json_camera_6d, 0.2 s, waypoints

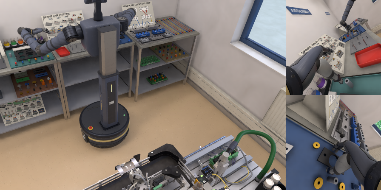R -263 -703 2648, -8 75 65, 90 -22 37, 67, tips 15 6 124, 24 88 125, 6 88 125, -10 40 66, -22 39 60. L -938 -554 2217, 26 42 87, -60 78 -20, 96, tips 15 12 123, 21 -106 124, 4 -106 125, -13 -107 122, -28 -104 102. Base. Camera 1247, 8 -75 -65
{"right": {"position": [-0.263, -0.703, 2.648], "rotation": [-0.428, -0.617, 0.660, 0.900, -0.223, 0.375], "gripper": 0.067, "thumb": [0.015, 0.006, 0.124], "index": [0.024, 0.088, 0.125], "middle": [0.006, 0.088, 0.125], "ring": [-0.010, 0.040, 0.066], "little": [-0.022, 0.039, 0.060]}, "left": {"position": [-0.938, -0.554, 2.217], "rotation": [0.758, 0.472, -0.450, -0.600, 0.775, -0.198], "gripper": 0.096, "thumb": [0.015, 0.012, 0.123], "index": [0.021, -0.106, 0.124], "middle": [0.004, -0.106, 0.125], "ring": [-0.013, -0.107, 0.122], "little": [-0.028, -0.104, 0.102]}, "base": [0.000, 0.000, 0.000]}

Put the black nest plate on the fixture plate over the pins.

{"right": {"position": [-0.263, -0.701, 2.650], "rotation": [-0.428, -0.618, 0.660, 0.900, -0.223, 0.375], "gripper": 0.067, "thumb": [0.015, 0.006, 0.124], "index": [0.024, 0.089, 0.125], "middle": [0.006, 0.088, 0.125], "ring": [-0.010, 0.040, 0.066], "little": [-0.021, 0.039, 0.060]}, "left": {"position": [-0.938, -0.554, 2.217], "rotation": [0.758, 0.472, -0.450, -0.600, 0.775, -0.198], "gripper": 0.096, "thumb": [0.015, 0.012, 0.123], "index": [0.021, -0.106, 0.124], "middle": [0.004, -0.106, 0.125], "ring": [-0.013, -0.107, 0.122], "little": [-0.028, -0.104, 0.102]}, "base": [0.000, 0.000, 0.000]}
